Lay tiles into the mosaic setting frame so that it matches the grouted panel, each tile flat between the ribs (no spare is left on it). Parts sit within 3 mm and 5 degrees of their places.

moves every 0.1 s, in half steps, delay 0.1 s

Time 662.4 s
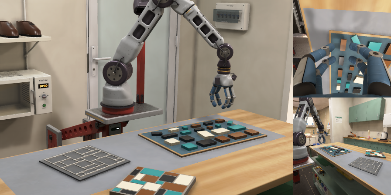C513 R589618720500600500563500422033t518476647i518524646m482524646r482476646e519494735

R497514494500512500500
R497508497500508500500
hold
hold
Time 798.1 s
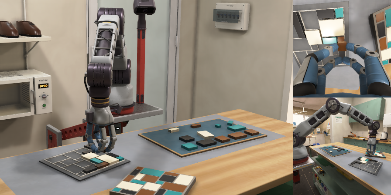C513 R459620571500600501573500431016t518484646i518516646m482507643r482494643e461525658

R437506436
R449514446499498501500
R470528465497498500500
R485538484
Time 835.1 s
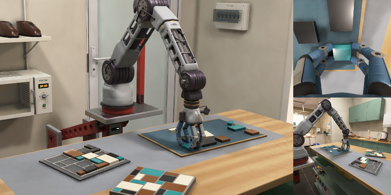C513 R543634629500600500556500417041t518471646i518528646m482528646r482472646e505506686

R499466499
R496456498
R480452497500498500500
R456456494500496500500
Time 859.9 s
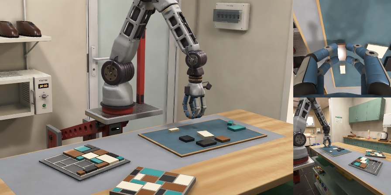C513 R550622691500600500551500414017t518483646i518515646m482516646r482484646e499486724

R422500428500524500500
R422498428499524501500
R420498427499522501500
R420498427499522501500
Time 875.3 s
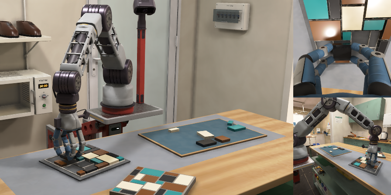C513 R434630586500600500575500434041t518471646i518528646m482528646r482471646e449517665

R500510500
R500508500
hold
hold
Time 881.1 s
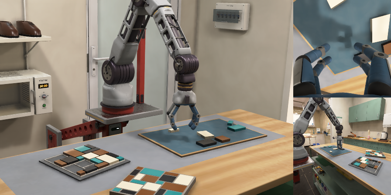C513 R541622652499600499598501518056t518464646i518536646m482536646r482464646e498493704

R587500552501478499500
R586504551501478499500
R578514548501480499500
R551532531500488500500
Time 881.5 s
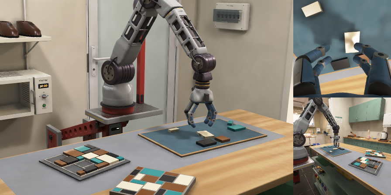C513 R559622663499600500594501534056t518464646i518536646m482536646r482464646e507494708

R525550515500494500500
R510552505
R503540503500500497500
R499524501
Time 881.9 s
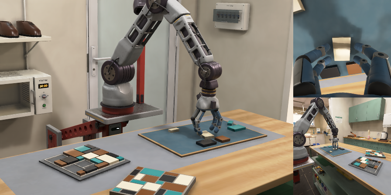C513 R564632666499600500593501538056t518464646i518536646m482536646r482464646e514499707

R497512500
R500504500
hold
hold
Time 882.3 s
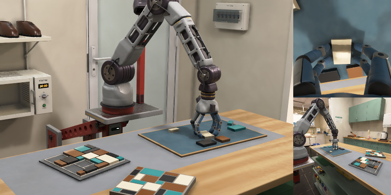C513 R564634666500600500593500538056t518464646i518536646m482536646r482464646e516500705

hold
Rt500503500i500497500m500497500r500503500
Rt500505500i500495500m500495500r500505500
hold
Rt500504500i500495500m500495500r500505500
Rt500504500i500495500m500495500r500505500
Rt500501500i500499500m500499500r500501500
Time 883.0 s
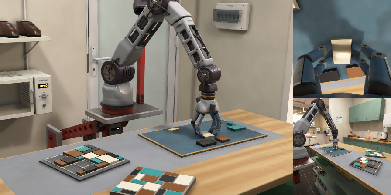C513 R564634666500600500593500538047t518469646i518531646m482532646r482469647e516500705

Rt500505499i500493498m500493498r500507498
Rt500509498i500487497m500487497r500514497
Rt500511497i500483495m500483495r500517495
Ri500484496m500484496r500516496
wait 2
R500490500
R500480500
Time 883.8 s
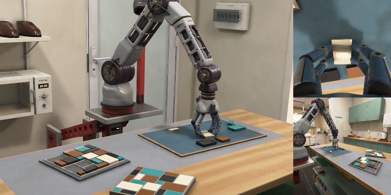C513 R564634666500600500593500538041t518471646i518528646m482528646r482471646e515500706

R499466501
R496456498
R480450491500504500500
R461454479501510501500
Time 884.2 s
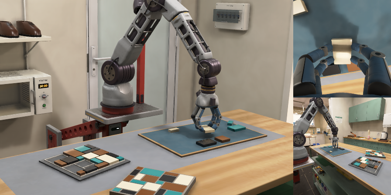C513 R564626666500600500593500537041t518471646i518528646m482528646r482471646e512497708

R435472465500514500500
R416490458500518500500
R407498453500520500500
R407498450500522500500
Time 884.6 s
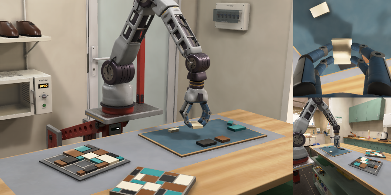C513 R546621657501600500597499525041t518471646i518528646m482528646r482471646e501492707

R405498452501522499500
R405500452500522497500
R405498452500520497500
R407496453500520497500
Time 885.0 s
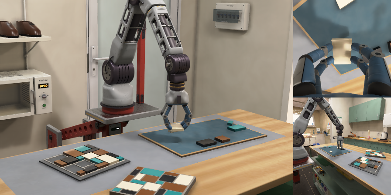C513 R529621648503600501599497511041t518471646i518528646m482528646r482471646e493491704

R407496453499520499500
R407498453499522499500
R407498453500522497500
R405500452499522496500
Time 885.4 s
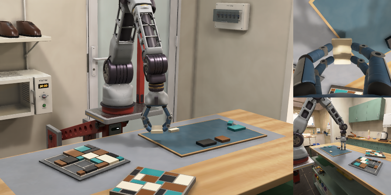C513 R509621638505600500600495495041t518471646i518528646m482528646r482471646e483490700

R405500452499520496500
R407498453499520496500
R408498452499520496500
R408498455499522496500
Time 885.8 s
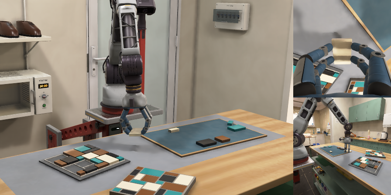C513 R486620626510600498597490478041t518471646i518528646m482528646r482471646e472492694

R409498453497522497500
R407498453497522497500
R408498452497520497500
R407500453499520496500
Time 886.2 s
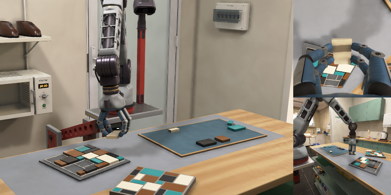C513 R469620617512599496593487465041t518471646i518528646m482528646r482471646e465494690

R407498453497522497500
R407500453497522497500
R407498453497520497500
R405500452497520497500
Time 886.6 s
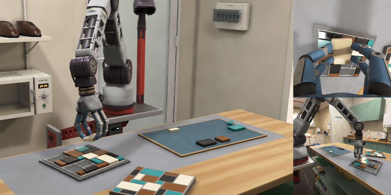C513 R449620607514599492586484451041t518471646i518528646m482528646r482471646e455498685

R407498453499522499500
R409498453499522499500
R416502458497518500500
R430510467497514500500
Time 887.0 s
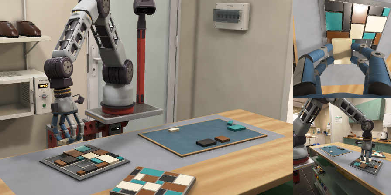C513 R428620596514598489576482438041t518471646i518528646m482528646r482471646e443506678

R458526479499510499500
R482536490
R494534497
R499524501499500501500
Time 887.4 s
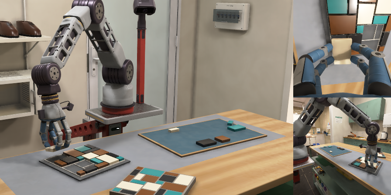C513 R422626593515598488573481434041t518471646i518528646m482528646r482471646e439511674

R501518501
R501516501
R500514500
R500512500
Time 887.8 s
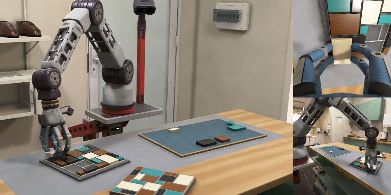C513 R422630593514598487573481435041t518471646i518528646m482528646r482471646e438512672

R500510500
R500510500
hold
hold
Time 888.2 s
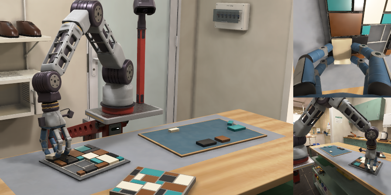C513 R422632593514598487573481435041t518471646i518528646m482528646r482471646e438513672

hold
R499500501
R498500504
R498502504
R500504500
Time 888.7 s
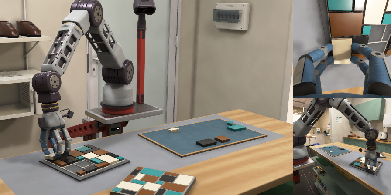C513 R422632593514598487573481435041t518471646i518528646m482528646r482471646e438513672

hold
R500502500
hold
hold
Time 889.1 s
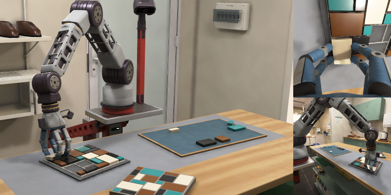C513 R422633593514598487573481435041t518471646i518528646m482528646r482471646e438513672

R500500500
hold
Rt500508498i500489498m500489498r500512497
R500500500t500503499i500496499m500496499r500504499
Rt500499500i500501500m500501500r500499500
hold
Rt500499500r500499500
Rt500499500i500501500m500501500r500499500
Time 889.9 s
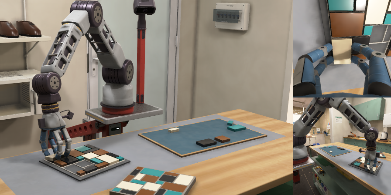C513 R422633593514598487573481435044t518470646i518530646m482530646r482470646e438513672

Rt500497500i500503500m500503500r500497500
Rt500496500i500504500m500504500r500496500
hold
Rm500503500
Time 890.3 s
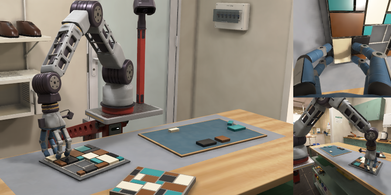C513 R422633593514598487573481435050t518467646i518533646m482533646r482467646e438513672

hold
hold
R500492500t500501501i500499501m500499501r500501501
R500482500t500505501i500495501m500495501r500505501
R500466500t500508500i500492500m500491500r500508500
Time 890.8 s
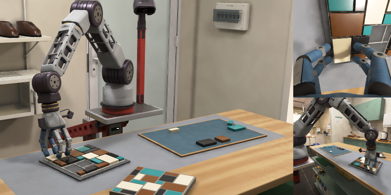C513 R422632593514598487573481435052t518466647i518534646m482534647r482466647e438513672

R501456501t500505500i500495500m500494500r500505500
R515452513500502500500t500506500i500495500m500494500r500506500
R536456527t500501500i500499500m500499500r500501500
R559472546501504501500t500505499i500493499m500493499r500507499
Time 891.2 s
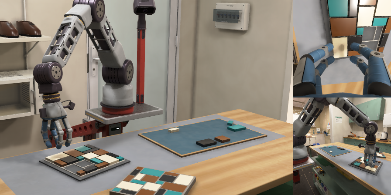C513 R424623595514598487573481434038t518474647i518527647m482527647r482473647e440509676

R575490559503506503500t500502500i500499500m500498500r500502500
R583500565503506503500i500498499m500497499r500503499
R583500565504504502500t500506499i500492498m500492498r500508498
R583500565504504502500t500501500i500499500m500500501r500501500
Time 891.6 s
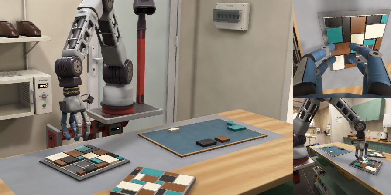C513 R442620609511599488570484431030t518477647i518523646m482522646r482477646e451497687

R581502563506504503500t500499500m500501501r500499501
R583502562506504503500
R583502562504506504500i500502501m500502500
R583500565504506504500
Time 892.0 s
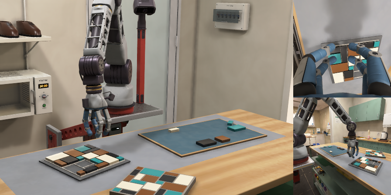C513 R459621623508599491568488428031t518476646i518523646m482523647r482477647e460491695

R580500565506504503500
R580500562506504503500
R583500562506506503500
R583502562506506503500
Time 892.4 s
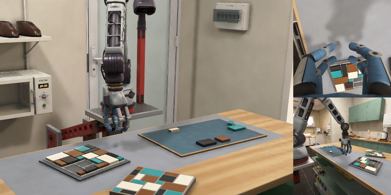C513 R474621635505600493566492425031t518476647i518524647m482523647r482477647e466488701

R581500563506504503500
R581500563506504503500
R581500563506504503500
R583502562504504502500
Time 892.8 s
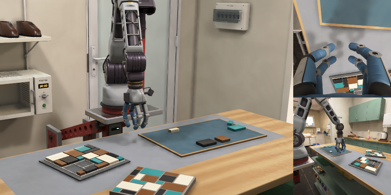C513 R494621651501600497563497422031t518476647i518524647m482523647r482477647e476485710

R584500563504506502500
R584502563504506502500
R583502562503504500500
R581502563503504500500
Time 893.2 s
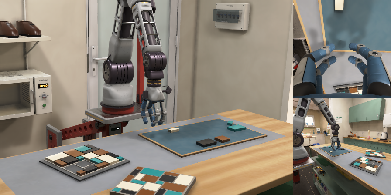C513 R512621664499600499560499420031t518476647i518524647m482523647r482477647e483484715

R580502565501506499500
R579506560501506499500
R570512555
R548534534501502499500
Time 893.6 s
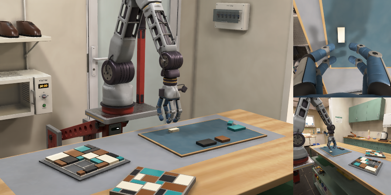C513 R526622676499600499557500418031t518476647i518524647m482523647r482477647e488484719

R524550516
R508552503
R501538501
R500524500
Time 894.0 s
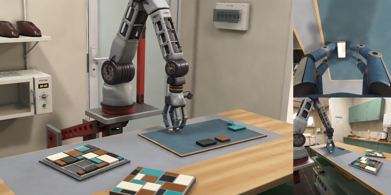C513 R531633679499600500557500418031t518476647i518524647m482523647r482477647e497489714

R499512501
hold
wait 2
Rt500503500i500496500m500497500r500504500
Rt500505500i500495500m500495500r500505500
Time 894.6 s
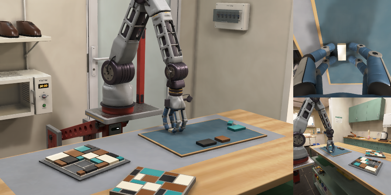C513 R531634680500600500557500418031t518477647i518523647m482523647r482477647e498489713

Ri500495500r500505500
Rt500505500i500495500m500495500r500505500
Rt500502499i500496499m500497499r500504499
Rt500505498i500491497m500492497r500509497
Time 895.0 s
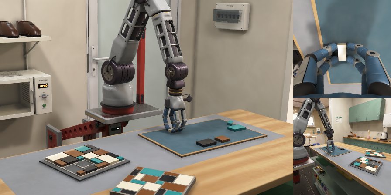C513 R531634680500600500557500418020t518482647i518518647m482518647r482482647e498489713

Rt500508497i500487495m500487495r500513495
Rt500509497r500513495
hold
hold
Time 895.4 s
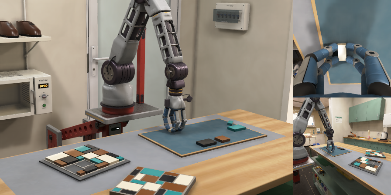C513 R531634680500600500557500418016t518483646i518516646m482516646r482484646e498489713

R500492500
R500480500
R500466500
R497456497
R486450483
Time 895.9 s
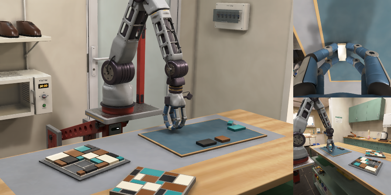C513 R531630680500600500557500418016t518483646i518516646m482516646r482484646e496487715

R471456464500498500500
R455474441500496500500
R442492423500496500500
R436498415499496499500
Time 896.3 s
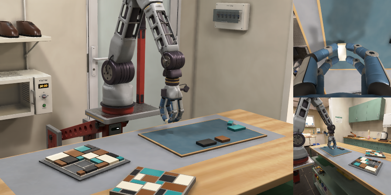C513 R524621670500600500558500419016t518484646i518516646m482516646r482484646e487485715

R435498416496494498500
R438498416494494497500
R436500417494494497500
R436498417494494497500
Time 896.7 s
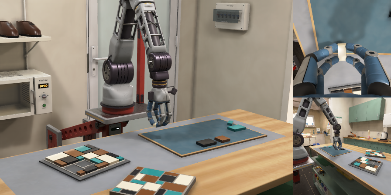C513 R510621652503600498561497421016t518484646i518516646m482516646r482484646e482487708

R435496419492496497500
R433498417492496497500
R435500416493494496500
R435498416492494494500
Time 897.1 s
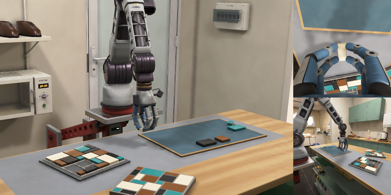C513 R496621634506600494564491424016t518484646i518516646m482516646r482484646e476490699

R435496416492496494500
R436498417492496494500
R436500417492494494500
R435500419492494494500
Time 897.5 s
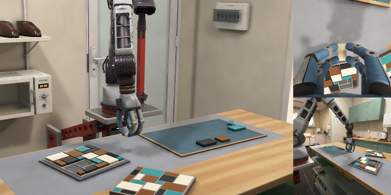C513 R483620616511599489566484427016t518484646i518516646m482516646r482484646e469494690

R433500417492496494500
R433498417492496494500
R435498416493494496500
R435498416494494497500
